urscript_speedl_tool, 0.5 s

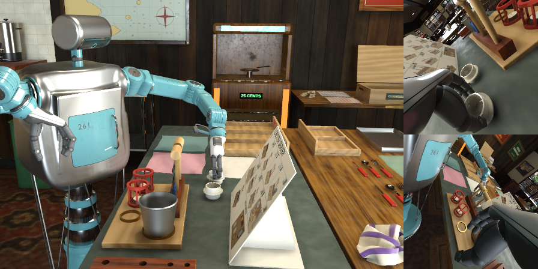R -397 338 952, 0 100 -1, 76 0 65, 50, tips 16 14 125, 21 80 126, 4 79 125. L 56 554 1351, 0 100 0, -9 0 100, 48, tips 15 -13 124, 21 -76 125, 4 -76 125. Base. Camera 601, 0 28 96, 100 -1 0

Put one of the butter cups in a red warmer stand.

speedl(in_tool([0.000, 0.000, 0.000, 0.00, 0.00, 0.00]), a=5) # right
rq_move(121) # right
set_thumb([0.000, 0.000, 0.000]) # right
set_index([0.000, 0.000, 0.000]) # right
set_middle([0.000, 0.000, 0.000]) # right
speedl(in_tool([0.000, 0.001, -0.078, 0.00, 0.00, 0.00]), a=5) # left
rq_move(168) # left
set_thumb([0.000, 0.000, 0.000]) # left
set_index([0.000, 0.000, 0.000]) # left
set_middle([0.000, 0.000, 0.000]) # left
set_base([0.000, 0.000, 0.000])
